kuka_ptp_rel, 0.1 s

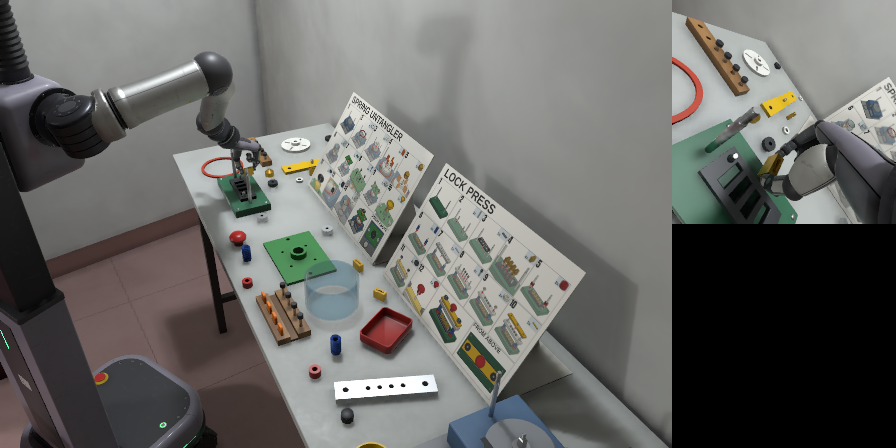R joints 107 27 39 101 51 53 -63, 546 -125 80, 2 -1 -100, 93 -37 2, 17, tips 13 15 104, 13 51 106, 5 38 53, -8 36 47. Torso joints 809. Base. Camera -482 -1196 887, 66 49 -57, 59 -81 -2

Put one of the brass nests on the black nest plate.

PTP_REL {A1 -1.46, A2 -1.07, A3 0.19, A4 -0.90, A5 -0.50, A6 0.74, A7 1.71}
GRIP(1.2)
